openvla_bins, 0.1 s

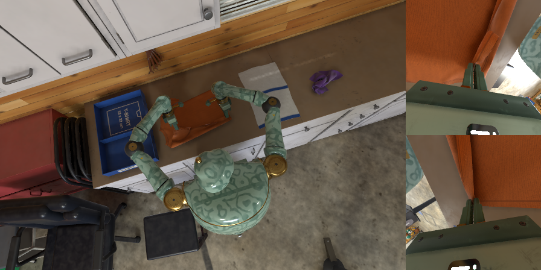R 146 -122 1304, 27 64 72, -33 -64 69, 4. L -162 -46 1288, 24 62 74, 33 67 -67, 4. Base. Camera 1246, -11 -31 -94

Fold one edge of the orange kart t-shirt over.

128 128 130 124 129 128 13 127 126 133 125 130 128 15 128 128 128
